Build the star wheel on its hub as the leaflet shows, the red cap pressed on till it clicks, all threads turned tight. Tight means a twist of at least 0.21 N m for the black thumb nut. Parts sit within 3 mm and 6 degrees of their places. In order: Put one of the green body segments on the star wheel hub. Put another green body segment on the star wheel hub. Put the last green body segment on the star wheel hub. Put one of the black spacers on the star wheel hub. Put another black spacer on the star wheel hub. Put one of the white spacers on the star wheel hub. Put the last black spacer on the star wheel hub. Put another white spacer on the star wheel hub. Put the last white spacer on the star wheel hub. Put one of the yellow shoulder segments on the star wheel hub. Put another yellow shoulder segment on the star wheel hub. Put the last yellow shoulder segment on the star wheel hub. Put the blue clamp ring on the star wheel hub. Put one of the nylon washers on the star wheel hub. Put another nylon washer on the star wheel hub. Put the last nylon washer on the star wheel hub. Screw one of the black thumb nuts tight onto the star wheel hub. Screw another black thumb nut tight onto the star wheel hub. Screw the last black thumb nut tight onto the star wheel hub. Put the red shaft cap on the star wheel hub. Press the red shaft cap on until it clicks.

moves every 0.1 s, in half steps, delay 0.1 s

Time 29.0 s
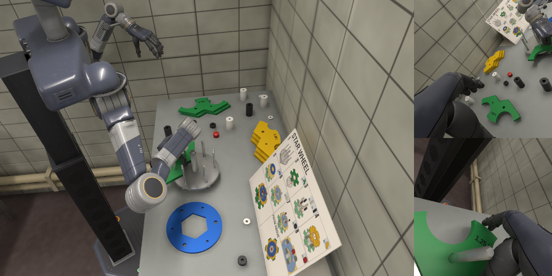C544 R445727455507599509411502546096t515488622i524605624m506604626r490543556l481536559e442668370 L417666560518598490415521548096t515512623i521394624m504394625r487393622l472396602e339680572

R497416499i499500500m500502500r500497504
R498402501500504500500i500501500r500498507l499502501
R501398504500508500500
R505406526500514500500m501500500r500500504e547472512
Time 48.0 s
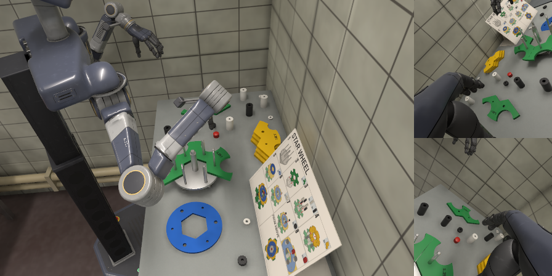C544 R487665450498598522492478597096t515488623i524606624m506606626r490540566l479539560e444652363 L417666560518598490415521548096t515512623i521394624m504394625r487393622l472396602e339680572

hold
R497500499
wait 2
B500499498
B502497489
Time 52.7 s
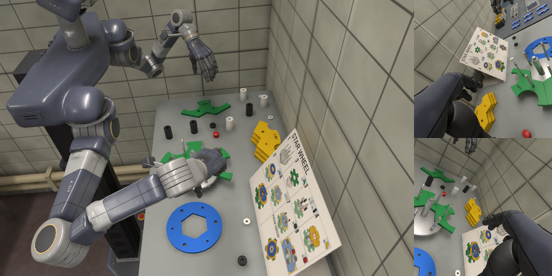C544 R485665381509598520541479589096t515488623i524606624m506606626r490540566l479539560e405651326 L479666511511598482450521584096t515512623i522395624m505394625r487420621l473409608e417680560

Lr502525452l505540452
Ll502513463
Lr501500492l500500483
Lr501500498
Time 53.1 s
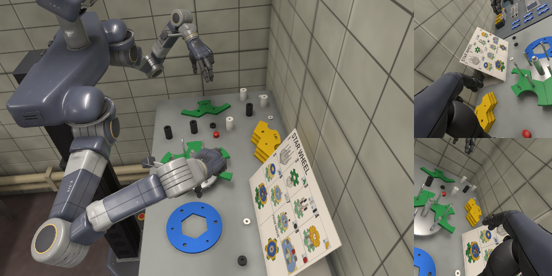C544 R485665381509598520541479589096t515488623i524606624m506606626r490540566l479539560e405651326 L479666511511598482450521584096t515512623i523394624m506394625r490460568l478462563e417680560

Lr500500498l500499497
hold
hold
Ll501500500
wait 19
L500476500500484500500
L504454502501468502500
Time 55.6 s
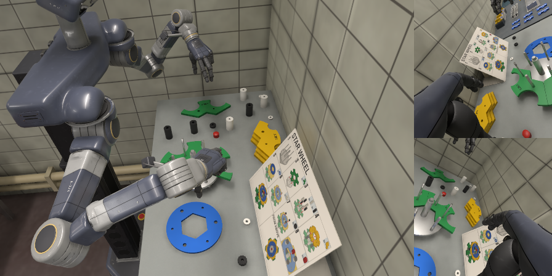C544 R485665381509598520541479589096t515488623i524606624m506606626r490540566l479539560e405651326 L479666511511598482450521584096t515512623i523394624m506394625r490460566l479461560e417680560

L514446503503464501500
L525448505503462501500
L537458509501462502500
L548470511501462502500
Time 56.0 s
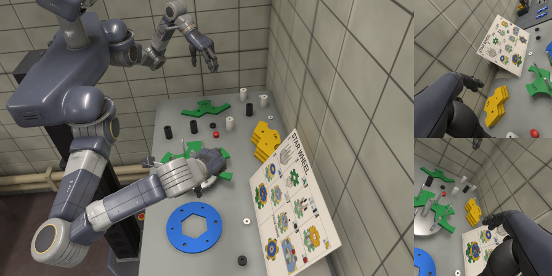C544 R485665381509598519541479589096t515488623i524606624m506606626r490540566l479539560e405651327 L482655512514598487429519568096t515512623i523394624m506394625r490460566l479461560e422671566

L554484513501464502500e528458513
L556494513501464502500
L556502516501462502500
L555510519501462502500
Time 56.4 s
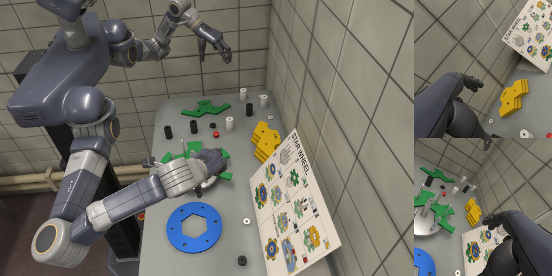C544 R485666381509598520541479589096t515488623i524606624m506606626r490540566l479539560e406651326 L494651515514599492413517546096t515512623i523394624m506394625r490460566l479461560e428662569

L546520527501462502500
L536526536501462502500
L516532542501464502500
L497536547501464502500e472516501
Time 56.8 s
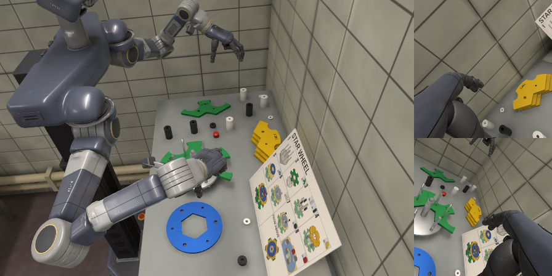C544 R485666381509598520541479589096t515488623i524606624m506606626r490540566l479539560e405651326 L505655521514599497403514519096t515512623i523394624m506394625r490460566l479461560e431661568

L483536547501462502500e466516503
L475534545501462502500
L468534543501464502500
L464534540501464504500
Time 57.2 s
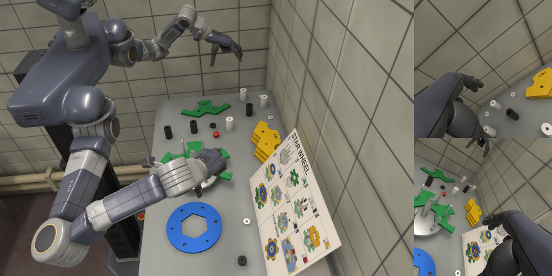C544 R485665381509598519541479589096t515488623i524606624m506606626r490540566l479539560e405651327 L503663531513599501401513491096t515512623i523394624m506394625r490460566l479461560e424665568

L463532539501462504500
L462532537499462503500
L462532537499464503500e467520493
L461534535499464503500e467518493
